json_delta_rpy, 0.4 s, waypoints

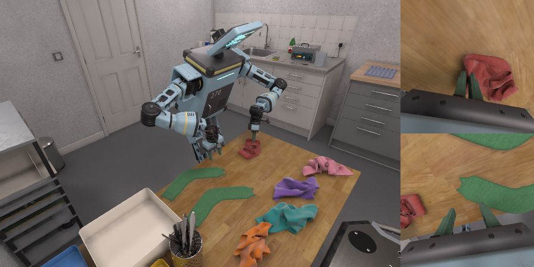R 342 -327 863, 3 14 -99, -20 -97 -14, 55. L 359 53 785, 10 -15 -98, 53 -83 18, 7. Base. Camera 999 -1062 1651, -61 58 -54, 71 70 -4

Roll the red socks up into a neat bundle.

{"right": {"position": {"x": -0.3, "y": 0.1, "z": 0.9}}, "left": {"position": {"x": 7.0, "y": -21.2, "z": 40.0}, "rotation": {"roll": 6.7, "pitch": 4.4, "yaw": -9.5}, "grip": 0.07}, "base": {"forward": -0.3, "left": 0.0, "turn_left": 0.0}}
